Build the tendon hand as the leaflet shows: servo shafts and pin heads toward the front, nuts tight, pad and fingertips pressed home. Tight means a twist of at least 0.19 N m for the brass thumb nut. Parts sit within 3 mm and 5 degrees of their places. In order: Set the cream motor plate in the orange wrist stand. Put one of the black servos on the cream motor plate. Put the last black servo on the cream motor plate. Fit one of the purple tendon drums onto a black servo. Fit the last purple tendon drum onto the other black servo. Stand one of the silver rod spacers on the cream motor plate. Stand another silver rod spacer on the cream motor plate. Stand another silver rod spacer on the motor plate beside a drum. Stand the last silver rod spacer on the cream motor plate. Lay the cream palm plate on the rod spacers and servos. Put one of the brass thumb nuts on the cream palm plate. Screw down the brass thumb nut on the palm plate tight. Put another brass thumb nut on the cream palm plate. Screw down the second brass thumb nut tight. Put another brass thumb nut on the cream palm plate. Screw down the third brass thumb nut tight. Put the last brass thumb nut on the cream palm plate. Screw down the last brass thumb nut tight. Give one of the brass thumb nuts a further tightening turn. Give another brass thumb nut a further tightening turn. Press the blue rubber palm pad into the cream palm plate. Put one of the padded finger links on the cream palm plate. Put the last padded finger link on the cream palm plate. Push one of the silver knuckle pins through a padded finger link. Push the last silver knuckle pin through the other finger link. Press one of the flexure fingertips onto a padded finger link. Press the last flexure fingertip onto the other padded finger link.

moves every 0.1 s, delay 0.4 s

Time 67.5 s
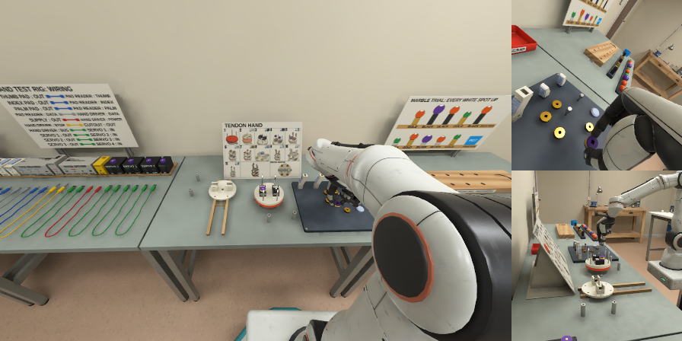C539 R579638367503600503599497511010t522544676i523586678m509563590r486560579l469559572e536537263

R447490516500502501500
R446489515499502501500
R448490515
R451492515500501502500
R460498512500502502500
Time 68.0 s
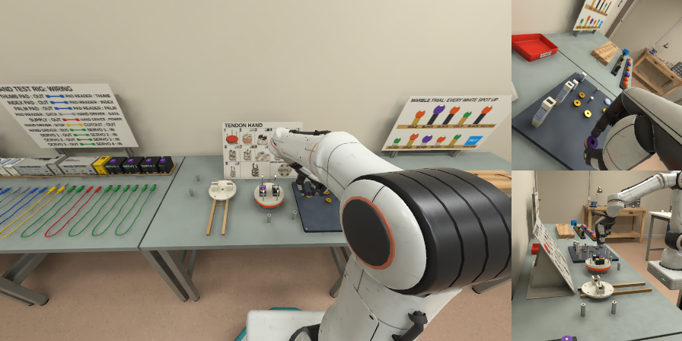C539 R548633378503600503600497507010t522544676i523586678m509563590r486560579l469559572e531539275

R470503508
R484504504500500501500
R495501501
hold
hold
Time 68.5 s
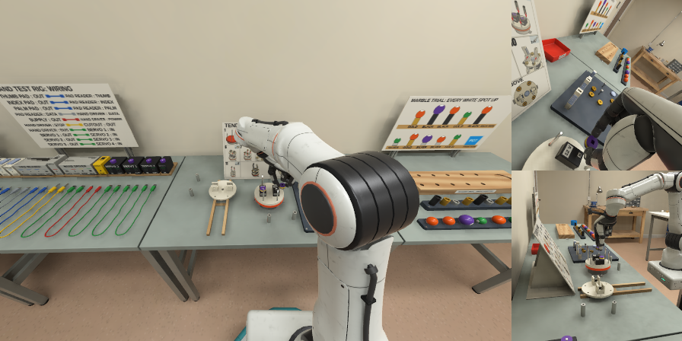C539 R524629385503600502600497504010t522544676i523586678m509563590r486560579l469559572e525542285

hold
hold
R501499499
hold
hold
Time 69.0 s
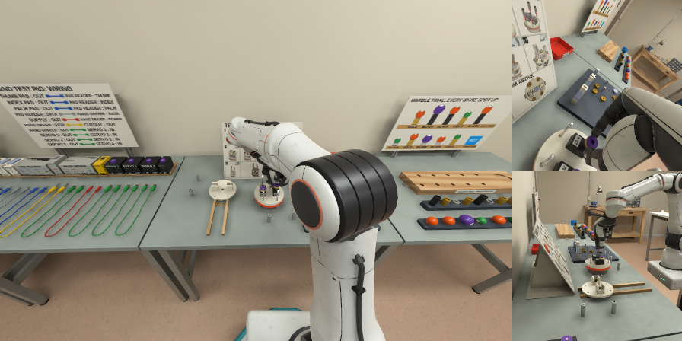C539 R520630386503600502600497504010t522544676i523586678m509563590r486560579l469559572e523543287

R501503498
R501506498
R501504499
R502501500500499499500
R501500500
hold
R499499499
R499499498
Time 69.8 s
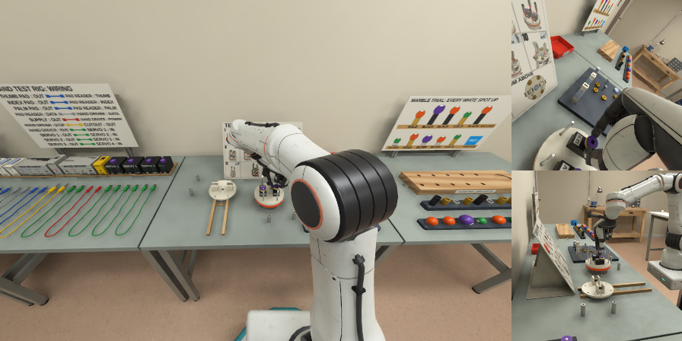C539 R520632386503600502600497504009t522544676i523586678m509563590r486560579l469559572e523544287

R501499497
R503499497
R503499498
R502500499
R501505500
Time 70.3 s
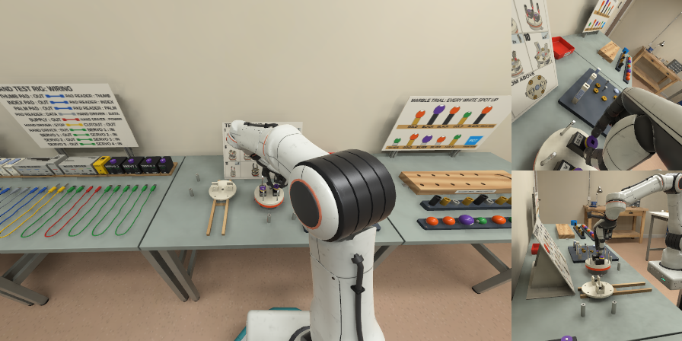C539 R520632386504600502600496505009t522544676i523586678m509563590r486560579l469559572e523544287

R500510500
R500508500
hold
hold
hold
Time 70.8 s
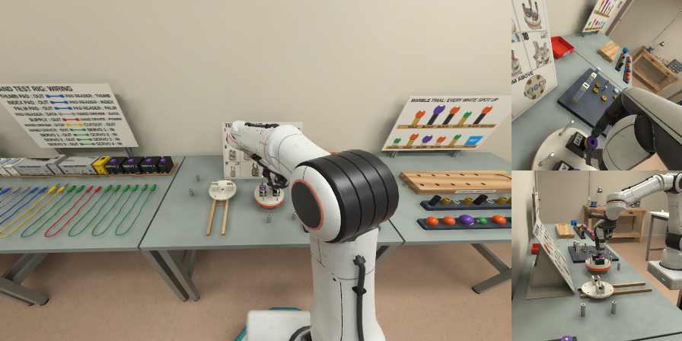C539 R521634386503600502600496505009t522544676i523586678m509563590r486560579l469559572e523544288

Rt501505499i501494498
Rt499500500i500499500
Rt500499500i500501500
Rt500498500i500502500
Rt500498500
R501500499t500497500i499503500
hold
Ri499505500m500498505r500497504l500499502
Rm500499510r500498509l501497508
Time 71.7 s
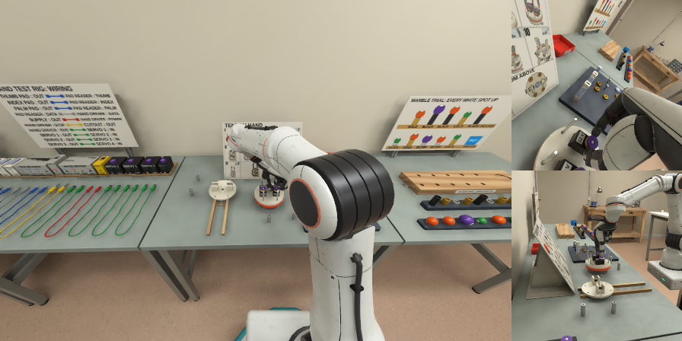C539 R520636386503600502600496504013t521541676i523588678m509563590r486560579l469559572e523544288

Rm500498510r500498507l501498506
Rm499500504r500500504l502497505
Rm499500503r500500503l501498504
Rm500500503r500500503
Rm500500503r500500503
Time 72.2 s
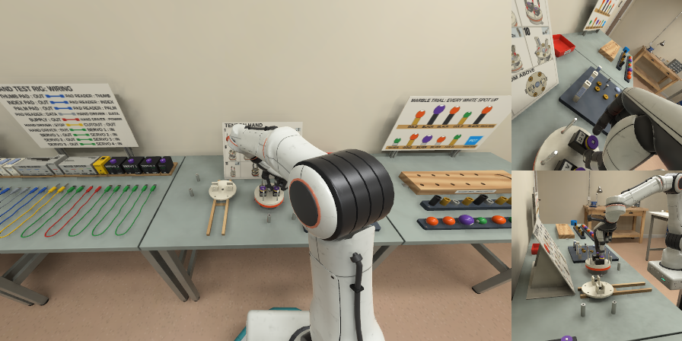C539 R520636386503600502600496505017t521539676i522594678m510561599r486558587l469556578e523544288

Rm500500503r500500503l500501502
R500490499m500501504r500500503l500501502
R500475499t500503500i500496499m500501502r500500501
R497467490500501501500t500501501i500498500m500501502r500500501
R492471476t500501500
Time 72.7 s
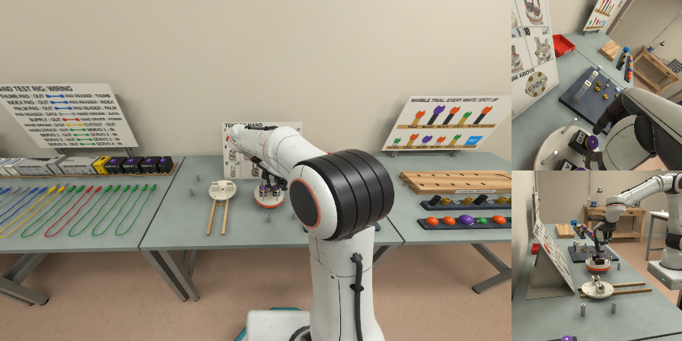C539 R520636386503600502600496505017t521539676i522594678m509561602r486557591l470554582e523544288

R487484464500501501500t501505499i501494499m500501498r500500499l501501499
R485500457500501501500t500501500i500499500m499500500r500500501l501500501
R486515456500501501500t500505499i500496499m500500499r500500499l501500499
R490525460499501501500t500499501i499502501m500500502r500500501l500500501
R493530469
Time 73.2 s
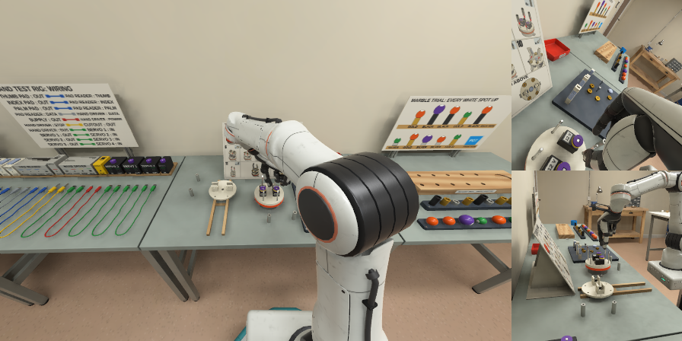C539 R517623377502600502600498503014t521541676i522591678m509562605r486557593l470555584e525540279

R496529482499501501500l500500501
R498521491t500499500
hold
R501501499
hold
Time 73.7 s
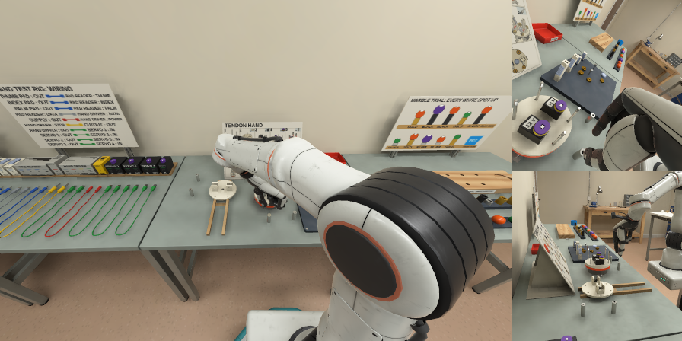C539 R511634360501600503600499502013t521542677i522591678m509562605r486557594l470556585e527538270

hold
R501511499
R501523499499500501500
R501525499
R501519499
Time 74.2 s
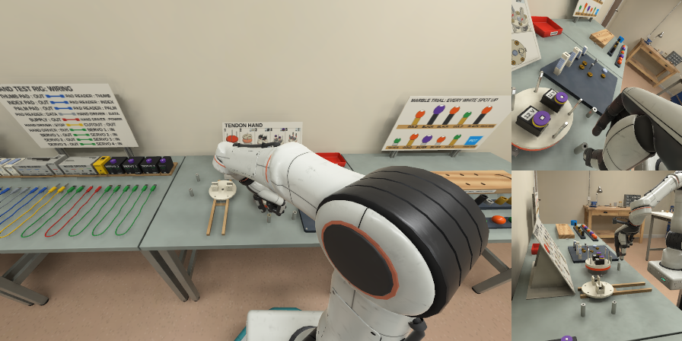C539 R511638359501600502600499502013t521542677i522591678m509562606r486557594l470555585e527538270

R501510499
hold
hold
Rt500503500i500496500
Rt500505500i501494500
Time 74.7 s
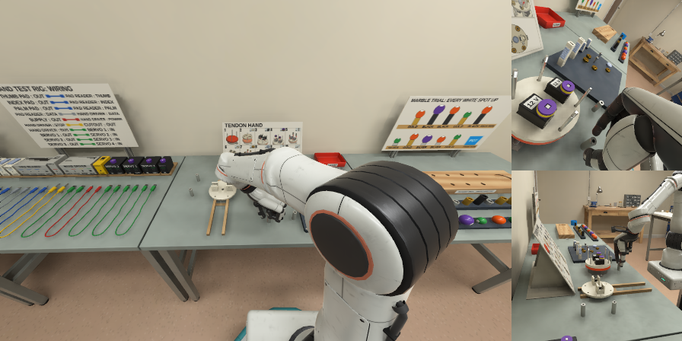C539 R511649359500600501600500502013t521542677i522591678m509562606r486557594l470555585e525539274

Rt500505500i501493500
Rt500505500i501493500
Rt500504500i500494500
Rt499504500i500494500
Rt500501500i500496499
Rt500505498i501493497m500500498r500500498l500500498
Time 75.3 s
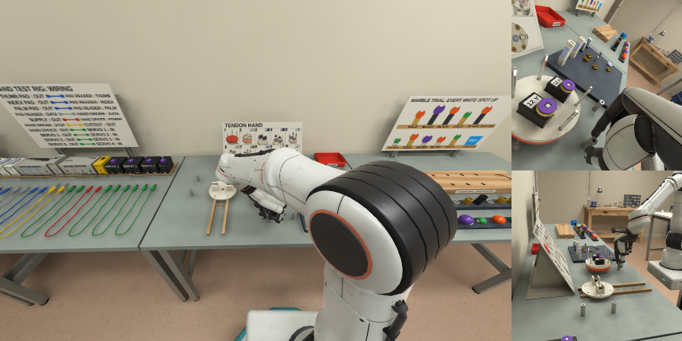C539 R511649359500600501600500502005t522547677i523585679m509562606r486557594l470555585e525539274

R501499500t501510497i502490496m500499495r500500496l501500496
R501494500t501512496i502490496r500500496l501501496
R502487500i502490497m500500495r500500496l501501496
R501483500m500500495r500500496l501501496
R501483500r500501496
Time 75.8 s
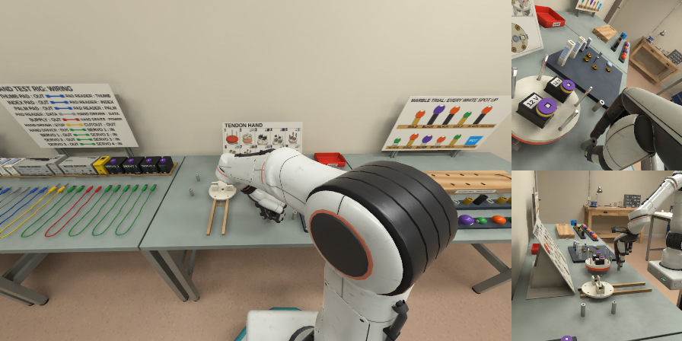C539 R511649359500600501600500502002t521548677i523580679m509562605r486557593l470555584e525539274

R500489500i501489496m500500496r500501496l500501497
Rm500500496r500501496l500501497
hold
Rm500500496r500501496l500501497
R501497500
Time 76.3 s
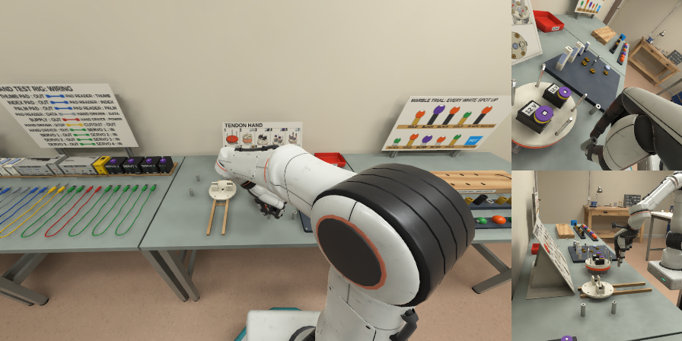C539 R511642359500600502600500502000t522550676i523581678m509561597r486558586l470557577e526538271

R501482501m500501497r499502498l500501498
R500466504501500499500
R499456512m500502498r499502499
R497454522
R496458533
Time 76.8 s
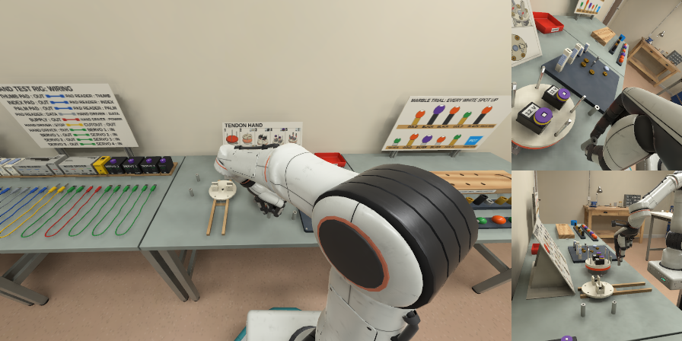C539 R511640359500600501600500502000t522549676i523580678m509562591r486559581l469559573e527538271

R495465541500499499500
R495473546
R494479549
R493488551501500499500
R493498548
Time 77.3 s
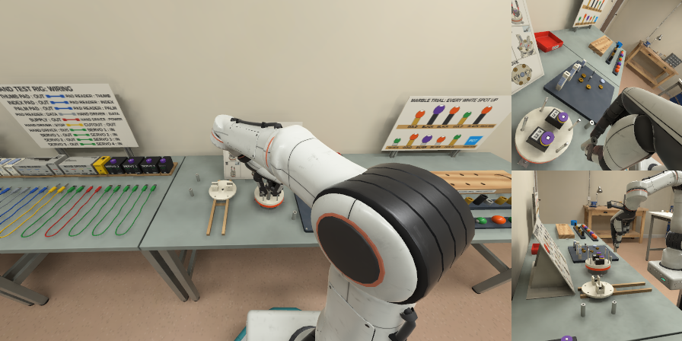C539 R510619369501600502600499502002t521549676i523580678m510564589r486561580l469559572e525539274

R494512534
R497522518
R499516507
hold
R501499499
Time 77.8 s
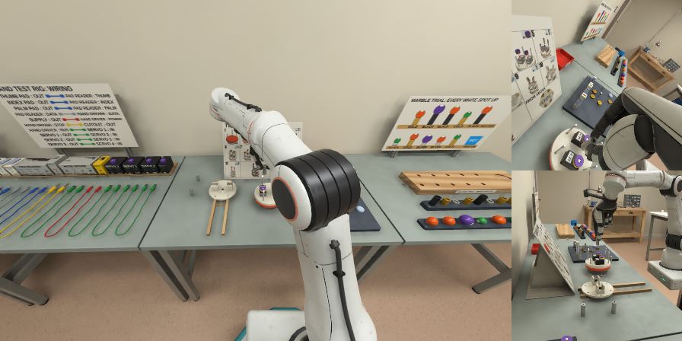C539 R506610394503600501600497502002t522549676i523580678m510564589r486561580l469559572e517549296

hold
R501500500
R501503501
R502506501
R503505500501500501500
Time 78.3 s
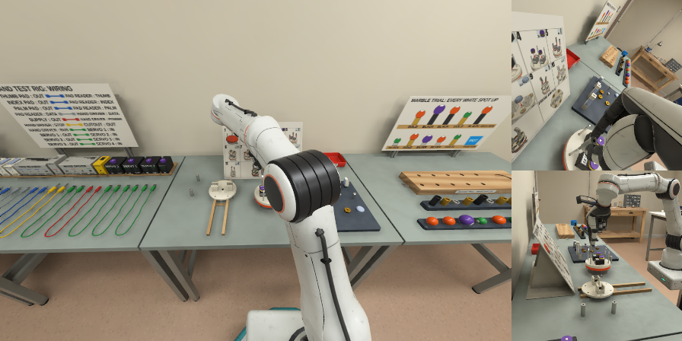C539 R505617400503600502600497502002t521549676i523580678m510564589r486561580l469559572e515552300

R503501500
R501498500
R499499500
R499500499
R500500497
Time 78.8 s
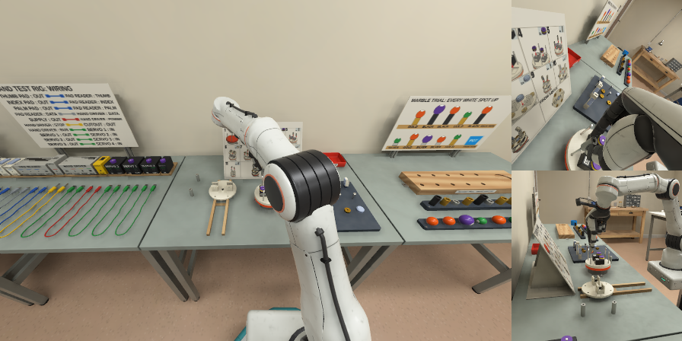C539 R506619400502600503600498503002t521549676i523580678m510564589r486561580l469559572e515552300

R501499497
hold
R502499498
R503500499
R502501500
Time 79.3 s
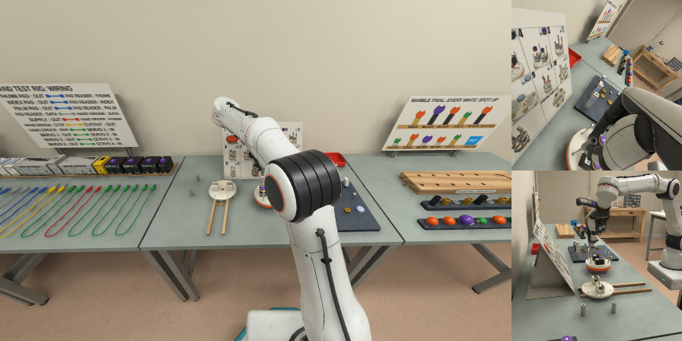C539 R505619400502600503600498502002t521549676i523580678m510564589r486561580l469559572e515552300

R500502500
R500502500
hold
R501499499
hold
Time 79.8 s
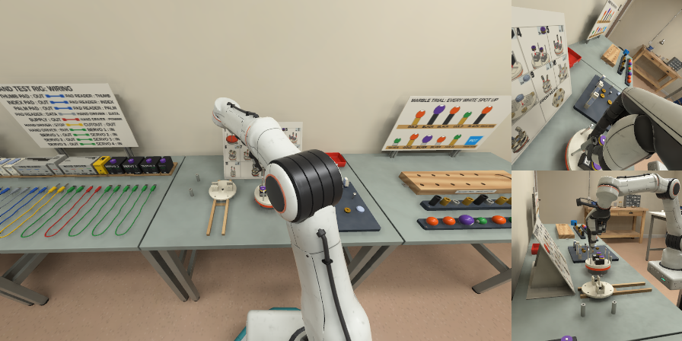C539 R506620400502600503600498502002t521549676i523580678m510564589r486561580l469559572e515552300

hold
hold
R501510500
R501521500
R501527499501500500500
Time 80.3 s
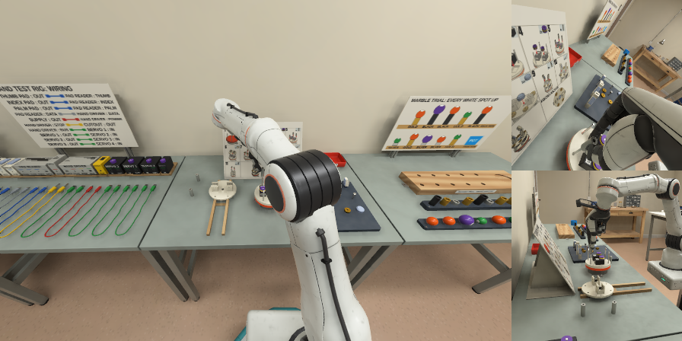C539 R506620400502600503600498502002t521549676i523580678m510564589r486561580l469559572e515552300

R500525498502500500500
R500521499
R501516499
R502509499
hold
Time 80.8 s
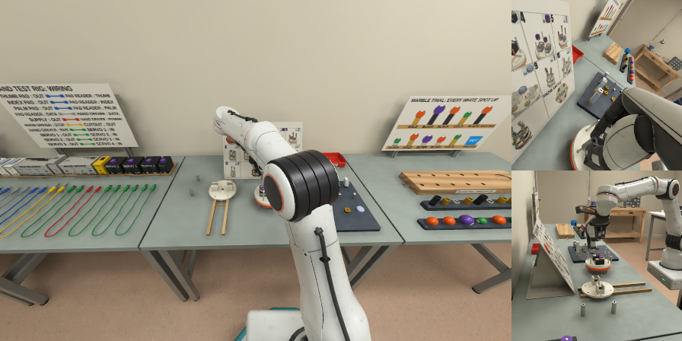C539 R506628401502600503600498503002t521549676i523580678m510564589r486561580l469559572e515552301

hold
R501500500t502508498i501492498
Rt501503499i501497499
Rt500499500i500501500
Rt500499500
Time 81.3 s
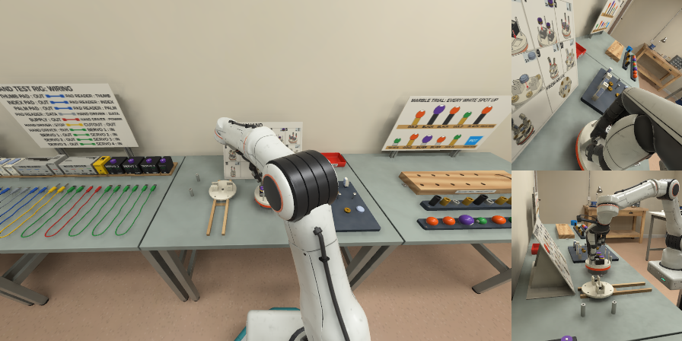C539 R505636401502600505600498502002t521549676i523581678m510564589r486561580l469559572e515553301

Rt500498500i499502500
Rt500498500i499502500
Rt500495500i499507500m500499502r500499502l500499502
Rt501496500m500501505r500498506
Rt501498500m499500507r500498505l501497507
Rm500496508r500498509l501499505
Rm499498509r500499507l501499503
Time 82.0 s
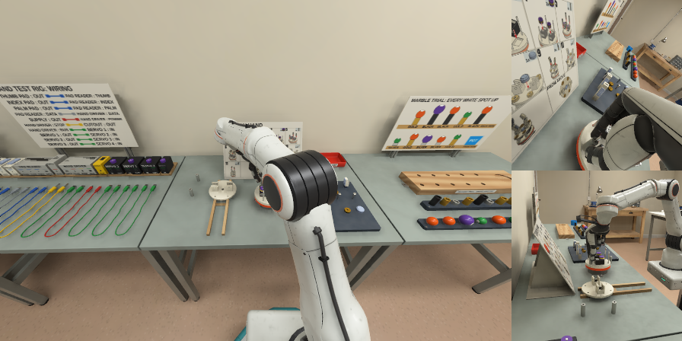C539 R506636401502600505600498503006t520546676i522583678m510564589r486561580l469559572e515553301

Rr500499506l501498504
Rm499502505r500500503l501498504
Rm500500503r500500502
Rl500500502
R501496499t500499501i499502500m500500501l500501502
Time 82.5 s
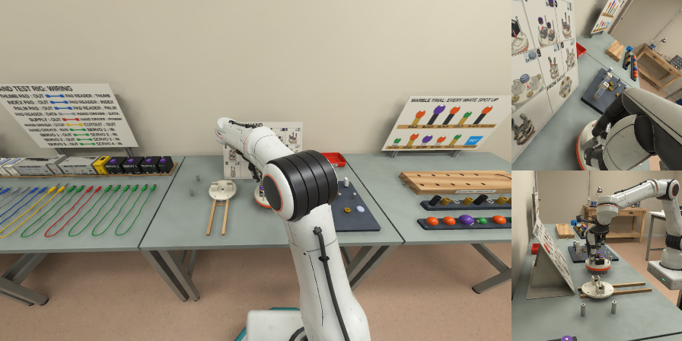C539 R506636401502600505600498503011t521543676i522589678m509561601r486557591l469556579e515553301

R501482498m500500501
R503468496
R512465484
R524473473
R530483465
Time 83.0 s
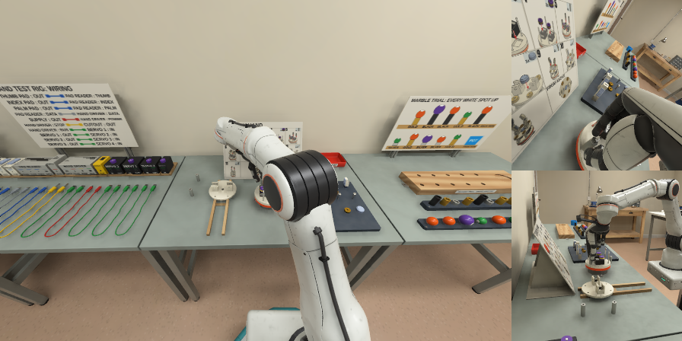C539 R506635401502600505600498503012t521543677i522590678m509562605r486557594l469555584e515553301

R532492462499500501500
R533497461
R535499460
R534505461498501499500
R532512463
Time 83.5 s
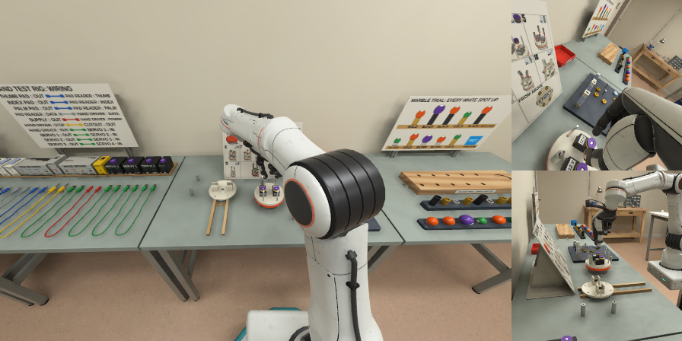C539 R515621389501600505600499503013t521542677i521591678m509562606r486557594l469555584e521545289

R527524468
R522532474
R513534483498500500500
R507530491
R502517497
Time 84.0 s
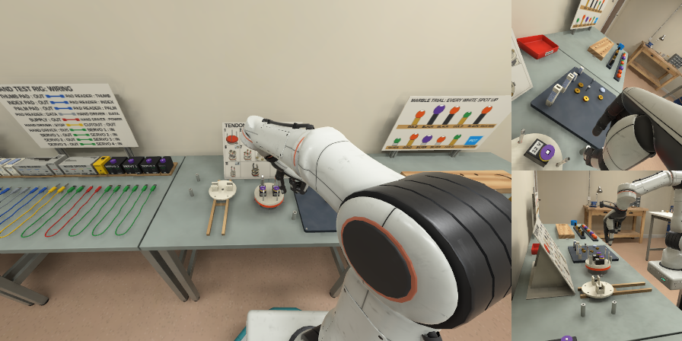C539 R532624368500600504600500503013t521542677i521591678m509562606r486557594l469555584e531538268

R501505499
hold
hold
R501511499
R502522499500501500500
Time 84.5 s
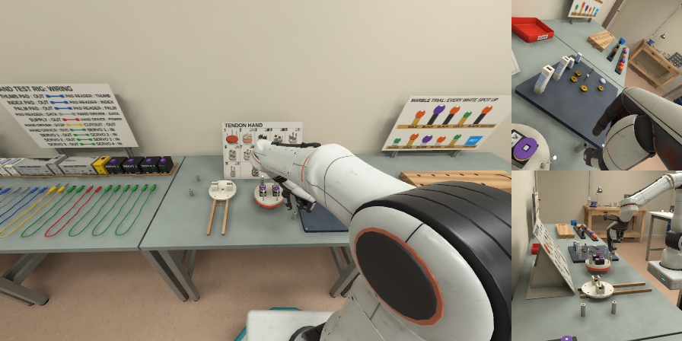C539 R537639362500600503600500503013t521542677i521591678m509562606r486557594l469555584e533537264

R502525500
R501520501
R501511500
hold
R500498499
Rt500505500i500496500
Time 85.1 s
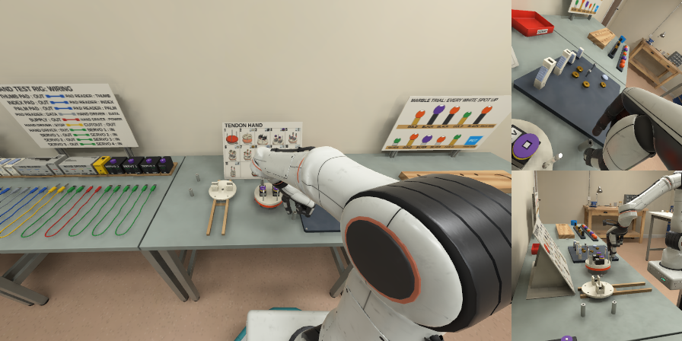C539 R538647362500600502600500502013t521542677i521591678m509562606r486557594l469555584e531538269

Rt501507500i501494500
Rt500507500i501494500
Rt500506500i501494500
Rt500506500i501494500
Rt500503500i500496500
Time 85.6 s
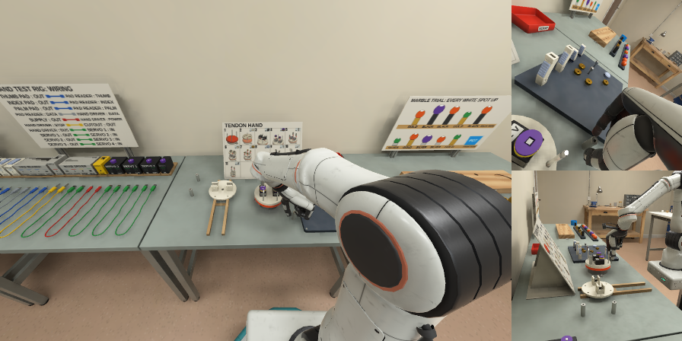C539 R538649362500600502600500502012t521543677i521590678m509562606r486557594l469556584e531538269

Rt500505498i500495498m500500499
Rt501509497i501492497m500500496r500501496l501501497
Rt501512496i502489496m500499495r500500496l501501496
Rm500500495r500500496
R501499499t501512496i502489496m500500495r500500496l501501496
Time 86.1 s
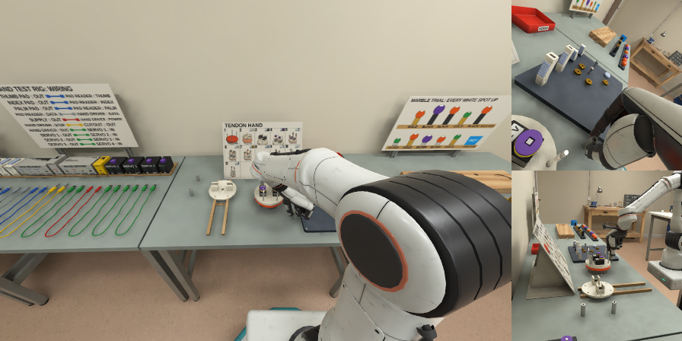C539 R538649362500600502600500502001t521551678i523583679m509562606r486557594l469556584e531538269

R501493499m500500496r500500496
R501487499m500500496r500501496l501501497
R501484500m500500496r500501496l500501497
R501485500
R500490500i501489497m500500496r500501496l500501497
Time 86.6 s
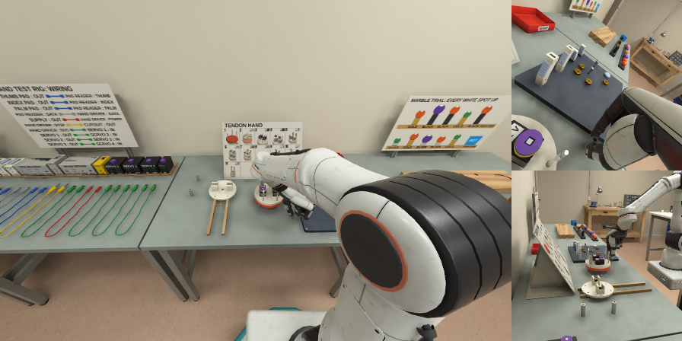C539 R538649362500600502600500502000t521552677i523582678m509562599r486557589l470557580e531538269

hold
Rm500501496r499501497l500501497
hold
R500498500m500501497r499502498
R498487503500498499500
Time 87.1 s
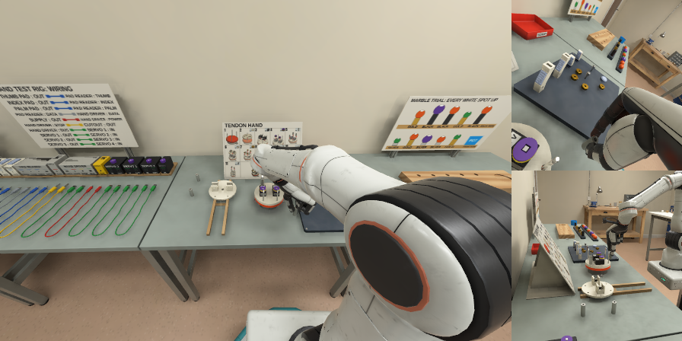C539 R538642362500600503600500502000t521552677i523583678m509562594r486558583l470558575e532537266

R496475509500495499500
R492468518500494499500
R489469526500494499500
R486475533501493499500
R484480536501493499500
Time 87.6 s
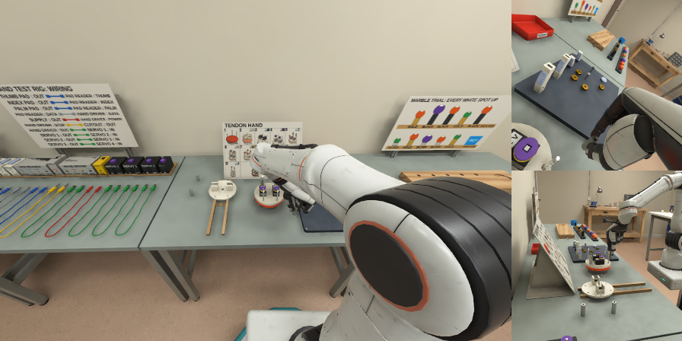C539 R537640363501600502600499503000t521552677i522583678m509564589r485560579l469560572e532537266

R482481537501493499500
R481480537501493499500
R482481537501493500500
R484484536501494500500
R486491529501495500500
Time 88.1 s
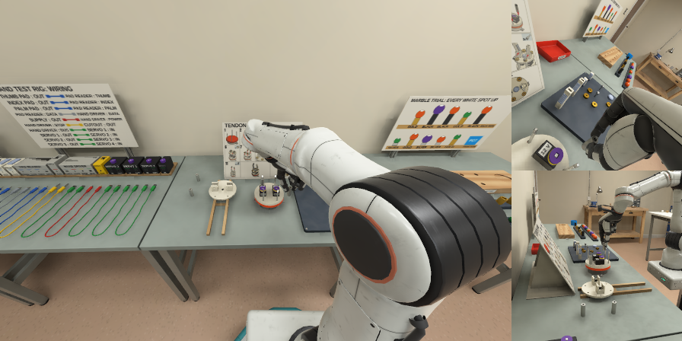C539 R530624380503600503599497516000t521552677i522583678m509564589r485560579l469560572e528539275

R489499520502496500500
R494501511
hold
hold
hold
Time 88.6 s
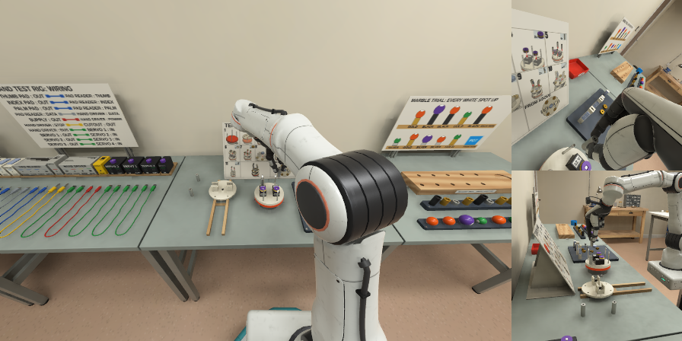C539 R522617397504600503596495526000t521552677i522583678m509564589r485560579l469560572e524543287

hold
R501503499
R501507500501499499500
R501505501
hold
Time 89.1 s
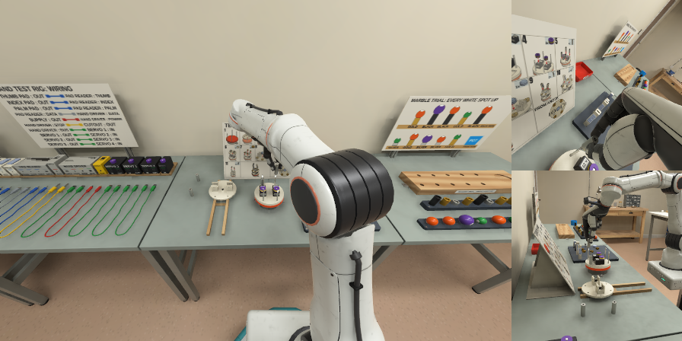C539 R520617400504600505596495528000t521552677i522583678m509564589r485560579l469560572e523544289

R501498500
R500499500
R499499500
R499499499
R500499498
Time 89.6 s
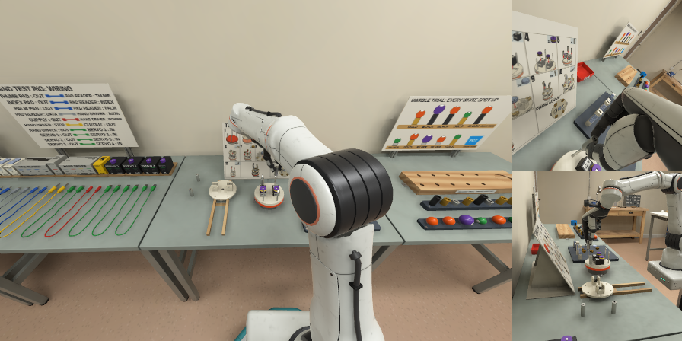C539 R520619400505600505596494529000t521552677i522583678m509564589r485560579l469560572e523544289

R501499497
R502499497
R502499498
R501501500
R500503501
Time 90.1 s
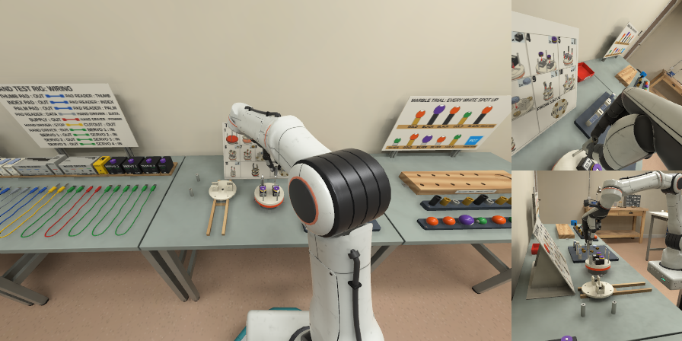C539 R520619401505600505596494529000t521552676i522583678m509564589r485560579l469560572e523544289

R500503500
hold
hold
Rt502511497i502488496
R501500499
